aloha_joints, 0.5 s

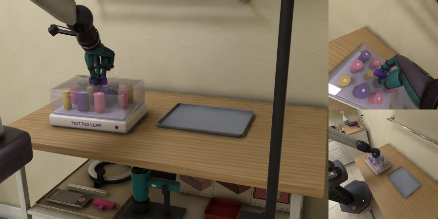R joints -10 12 -35 118 55 26 -68, 491 -107 137, 2 0 -100, 100 2 2, 13, tips 15 33 125, 22 61 126, 7 61 125, -10 43 56, -22 42 51. Torso joints 596. Base. Camera -653 -699 488, 90 29 -34, 30 -95 -2
[-0.175, 0.208, -0.614, 2.053, 0.953, 0.461, -1.187, 0.14, 0.015, 0.033, 0.125, 0.022, 0.061, 0.126, 0.007, 0.061, 0.125, -0.010, 0.043, 0.056, -0.022, 0.042, 0.051, 0.596, 0.000, 0.000, 0.000]

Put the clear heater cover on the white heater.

[-0.174, 0.208, -0.613, 2.055, 0.955, 0.460, -1.191, 0.37, 0.015, 0.019, 0.124, 0.023, 0.071, 0.125, 0.007, 0.071, 0.125, -0.010, 0.041, 0.063, -0.021, 0.039, 0.056, 0.596, 0.000, 0.000, 0.000]
